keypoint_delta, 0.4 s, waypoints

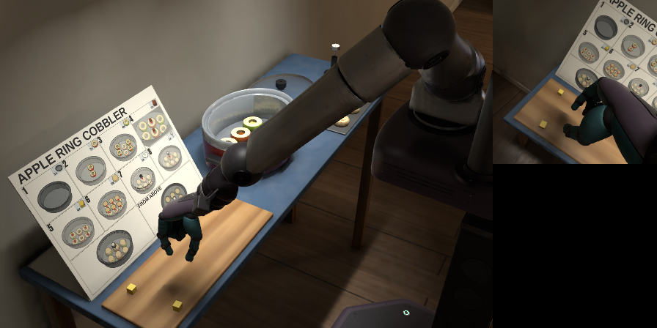R -140 755 748, -8 98 -19, -92 0 39, 15, tips 14 26 125, 15 68 126, 6 43 74, -10 40 66, -21 39 60. Base. Camera 890, -1 59 81, 100 2 0

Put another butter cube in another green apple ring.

R490577464496500502504500497t500499500i499500500m500500500r500500500l500500500
